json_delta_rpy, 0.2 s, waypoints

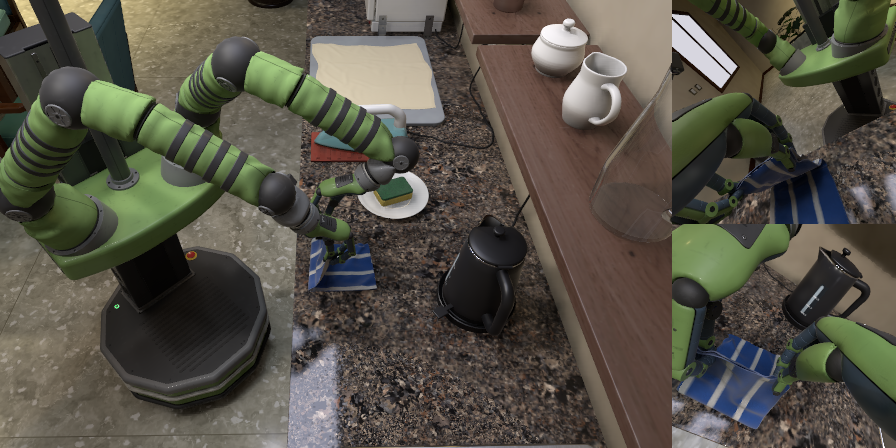R 634 162 121, -6 1 -100, 70 71 -4, 0, tips 15 37 146, 23 50 143, 6 48 144. L 556 236 121, -9 -21 -97, 66 72 -22, 0, tips 15 -36 146, 23 -50 144, 6 -50 143. Camera 1096 -303 991, -45 47 -76, 72 70 1

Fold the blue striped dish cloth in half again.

{"right": {"position": {"x": 12.8, "y": 12.6, "z": -7.0}, "rotation": {"roll": -2.4, "pitch": 1.8, "yaw": 0.0}, "grip": 0.01, "thumb": {"thumb_x": 1.1, "thumb_y": 14.7, "thumb_z": -1.3}, "index": {"index_x": -1.7, "index_y": -8.0, "index_z": -3.3}, "middle": {"middle_x": -0.3, "middle_y": -5.6, "middle_z": -2.5}}, "left": {"position": {"x": 10.9, "y": 12.4, "z": -6.7}, "rotation": {"roll": -3.4, "pitch": 2.0, "yaw": 0.9}, "thumb": {"thumb_x": 1.0, "thumb_y": -15.0, "thumb_z": -2.0}, "index": {"index_x": -2.7, "index_y": 8.9, "index_z": -4.1}, "middle": {"middle_x": -0.2, "middle_y": 3.3, "middle_z": -1.5}}}
